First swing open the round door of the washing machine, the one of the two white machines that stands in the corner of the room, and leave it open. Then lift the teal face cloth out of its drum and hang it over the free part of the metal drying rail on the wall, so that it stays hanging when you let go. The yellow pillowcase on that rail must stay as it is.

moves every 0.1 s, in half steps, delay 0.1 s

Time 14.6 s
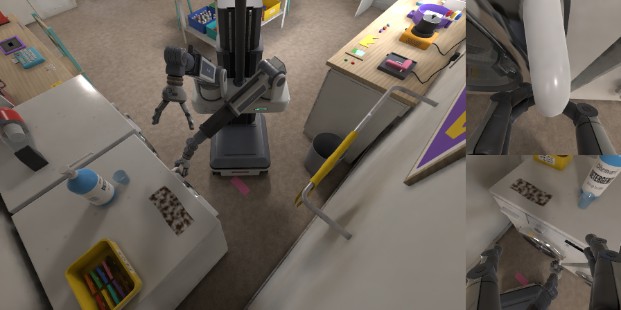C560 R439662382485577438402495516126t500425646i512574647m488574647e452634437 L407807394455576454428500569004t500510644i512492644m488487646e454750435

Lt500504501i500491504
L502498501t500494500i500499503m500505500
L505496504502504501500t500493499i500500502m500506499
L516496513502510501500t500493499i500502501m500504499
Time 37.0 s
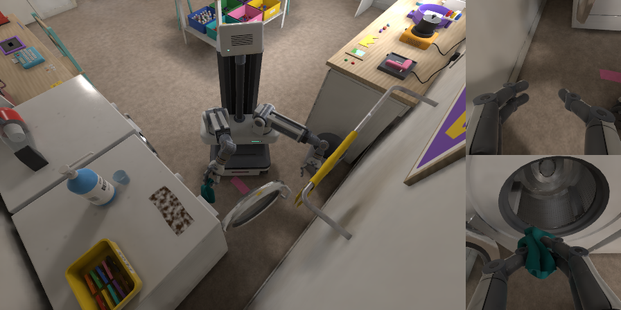C560 R461774366451568446427500568005t500482645i512503646m488505647e485743421 L623831401465571439419509557046t500532646i512469646m488469647e622786451

R499448502e501450498 L500446500e500452500
R500444500e501446498 L499442502e499448502
R500446500e501450498 L499446502e499450502
R499454502e501456498 L500454500e500458500
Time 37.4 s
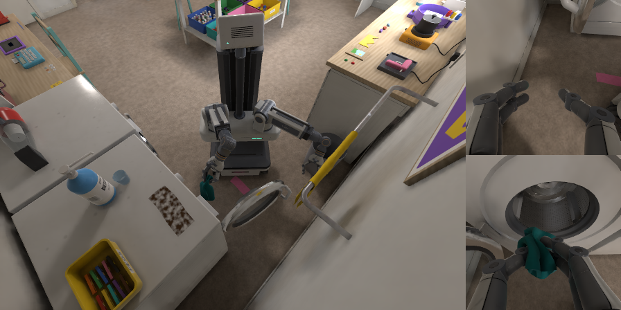C560 R461764366451569447427500568005t500482645i512503646m488505647e485733421 L623820401465571439419509557046t500532646i512469646m488469647e622775451

R499456502e501456498 L500454500e500458500
R498454499e501456498 L500454500e500456500
R498452499e501454498 L500452500e500454500
R500452500e501454498 L500452500e500456500
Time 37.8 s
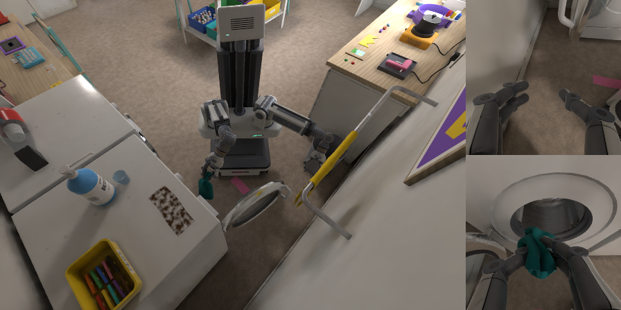C560 R461754366451569446427500568005t500482645i512503646m488505647e485723421 L623811401465571439419509557046t500532646i512469646m488469647e622765451

R499452502e501454498 L499452502e499456502
R499452502e501454498 L499452502e499456502
R499452502e501454498 L500450500e500454500
R500456500e501456498 L500454500e500456500
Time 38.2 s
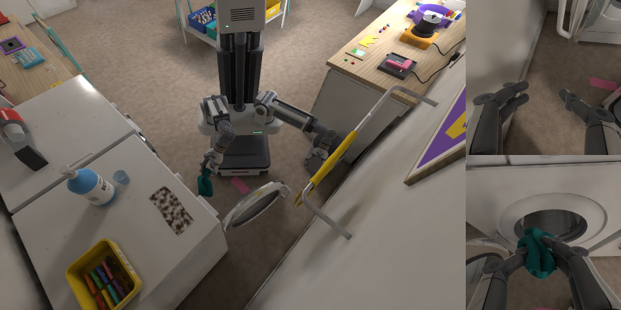C560 R461744366451569447427500568005t500482645i512503646m488505647e485713421 L623801401465571439419509557046t500532646i512469646m488469647e622755451

R500454500e501456498 L498454499e500458500
R500456500e501456498 L498456499e500460500
R499454502e501456498 L500454500e500456500
R497452501e501454498 L499452502e502454501
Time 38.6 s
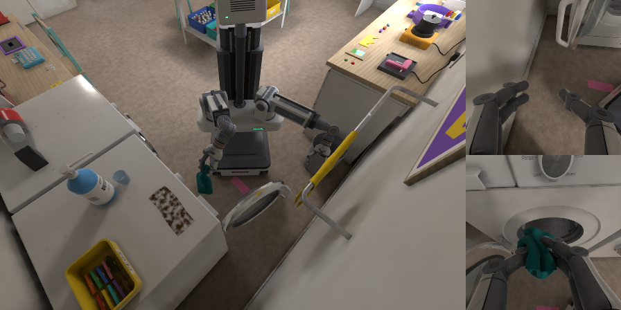C560 R461734366451569447427500568005t500482645i512503646m488505647e485703421 L623791401465571439419509557046t500532646i512469646m488469647e622746451

R497450501e501452498 L499450502e499454502
R500454500e501454498 L500452500e500456500
R500454500e501456498 L500454500e500456500
R500452500e501454498 L500452500e500456500
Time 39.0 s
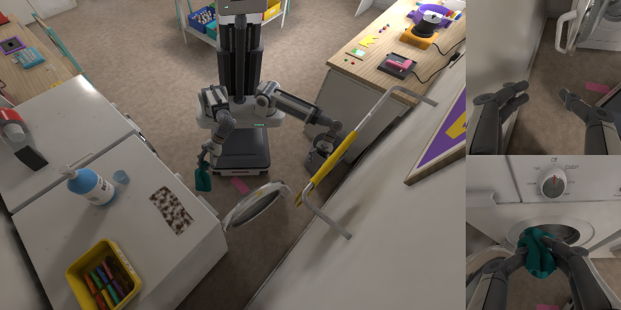C560 R461724366451569447427500568005t500482645i512503646m488505647e485693421 L623781401465571439419509557046t500532646i512469646m488469647e622736451

R499452502e501454498 L499452502e500456500
R499452502e501454498 L499452502e499456502
R499454502e501456498 L500452500e500456500
R500452500e501454498 L500450500e500454500
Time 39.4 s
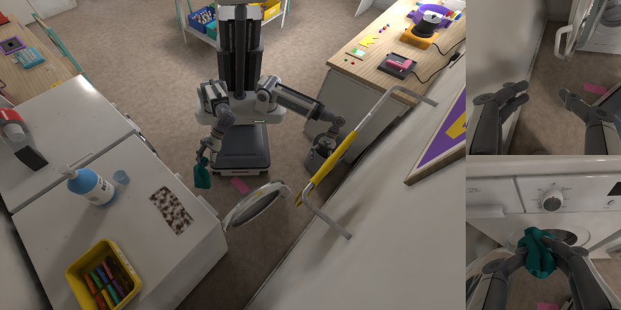C560 R461714366451569447427500568005t500482645i512503646m488505647e485684421 L623771401465571439419509557046t500532646i512469646m488469647e622726451

R498452499e501454498 L498452499e500456500
R497454501e501456498 L497456501e499458502
R499456502e500456500 L499456502e500458500
R499452502e501454498 L500450500e502454501
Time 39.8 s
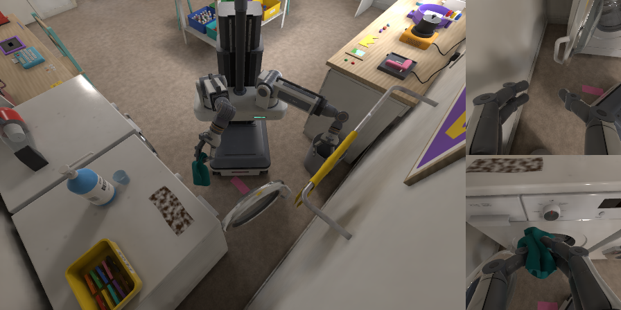C560 R461705366451569447427500568005t500482645i512503646m488505647e485674421 L623762401465571439419509557046t500532646i512469646m488469647e622716451

R500450500e501452498 L500450500e500454500
R500452500e501454498 L500452500e500456500
R499456502e501458498 L499456502e500458500
R499456502e500456500 L499454502e499458502
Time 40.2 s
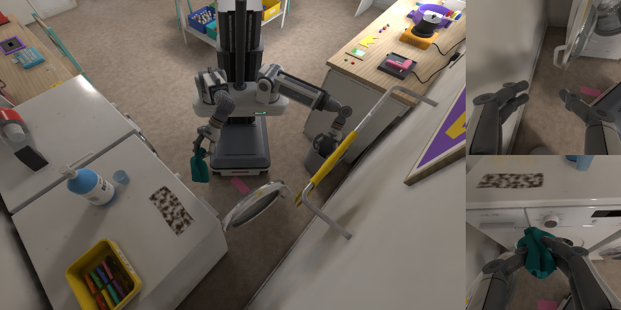C560 R461695366451569447427500568005t500482645i512503646m488505647e485664421 L623752401465571439419509557046t500532646i512469646m488469647e622706451

R497456501e501456498 L499454502e500458500
R498460499e501460498 L500460500e500462500
R499466502e503468499 L500466500e500468500
R499472502e500474500 L498474499e500476500
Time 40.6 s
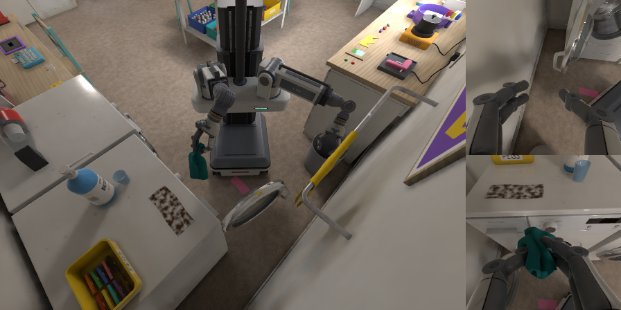C560 R461686366451569447427500568005t500482645i512503646m488505647e485655421 L623743401465571439419509557046t500532646i512469646m488469647e622697451

R499480502e503482499 L497480501e500484500
R500486500 L499486502
L500490500
hold
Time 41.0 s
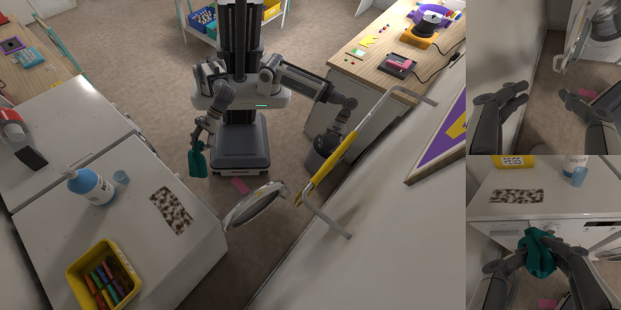C560 R461682366451568447427500568005t500482645i512503646m488505647e485651421 L623739401465571439419509557046t500532646i512469646m488469647e622693451

R497496501
hold
hold
hold
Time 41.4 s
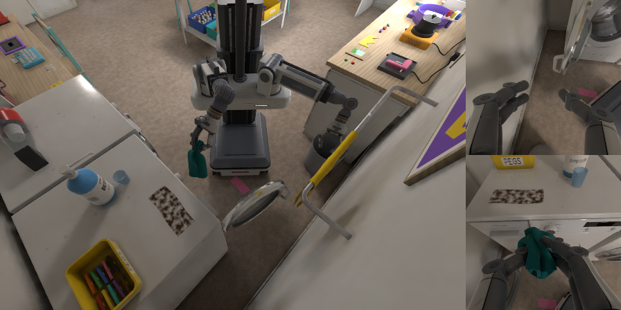C560 R461682366451569447427500568005t500482645i512503646m488505647e485651421 L623738400465571439419509557046t500532646i512469646m488469647e622693451

R502496501
R518488492498494499500
R539480484496486498500
R567468473492476499500
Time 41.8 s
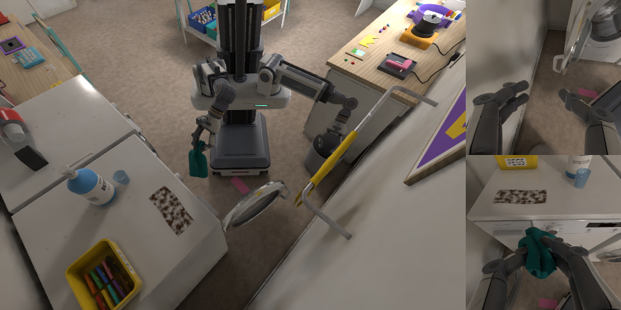C560 R464680365452568444424501566005t500482645i512503646m488505647e486650421 L623738400465571439419509557046t500532646i512469646m488469647e622693451

R592458464489468500500 L499498502
R607450466487464499500
R612448470487462499500
R611448476486462498500
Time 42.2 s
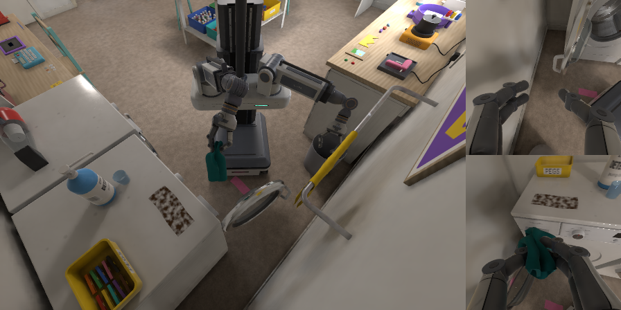C560 R484671357467563430411505546004t500482645i512502646m488504646e494645421 L623739401465571439419509557046t500532646i512469646m488469647e622693451

R612448481486462498500
R612446490486462498500i500477486
R614446495486462498500m500476486
R614444501486464498500
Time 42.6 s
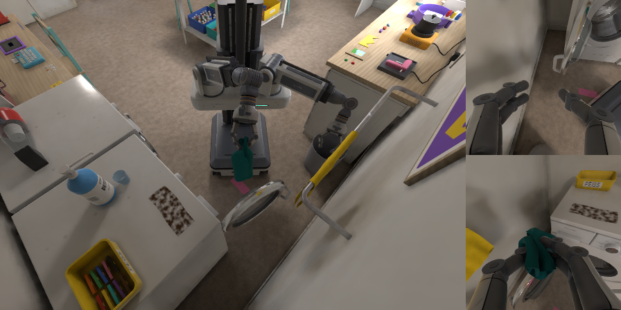C560 R510660354488556418402509520004t500481645i512502645m488503646e504639422 L623739401465571439419509557046t500532646i512469646m488469647e622693451

R612444507486464498500
R611444513485464500500
R609444519485466500500
R609444525484466498500
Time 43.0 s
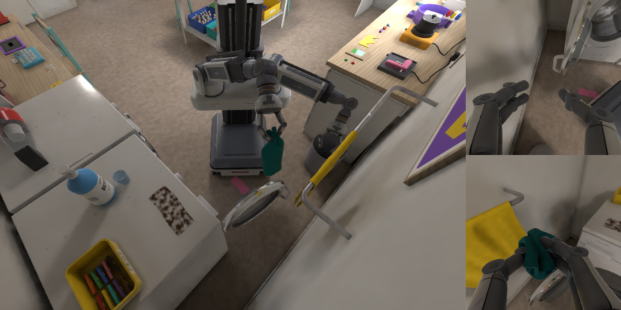C560 R535648355510547412401509494004t500481645i512501645m488503645e514634426 L623739401465571439419509557046t500532646i512469646m488469647e622693451

R609444529484466496500
R607444535484468496500
R604444541484468498500
R602442546484468498500
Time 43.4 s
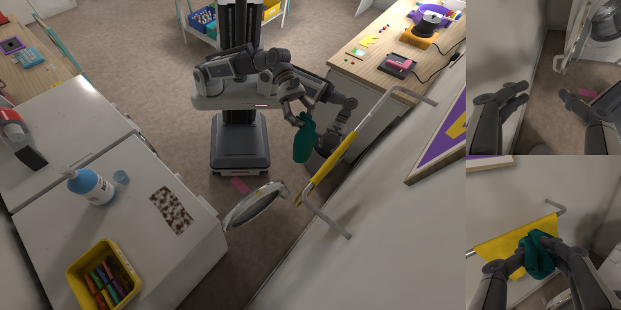C560 R559636362531537412405510470003t500481645i512501645m488502644e524629430 L623739401465571439419509557046t500532646i512469646m488469647e622693451

R601442550484468496500
R598442555484470496500
R594444560483470495500
R593442564483470495500
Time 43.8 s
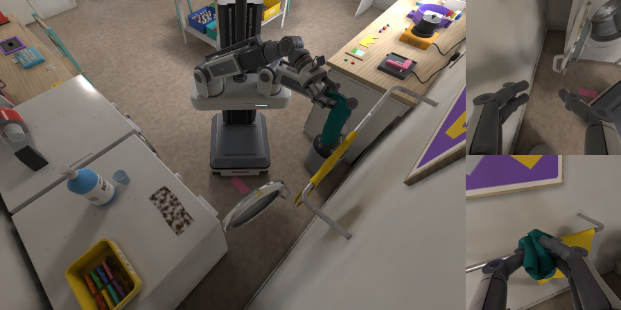C560 R582624373551526418414507449003t500481646i512500644m488502644e533623436 L623739401465571439419509557046t500532646i512469646m488469647e622693451

R589442567483472493500
R585442572483472493500t500534481i500479488m500479489
R583444573483472493500
R578452558485476494500
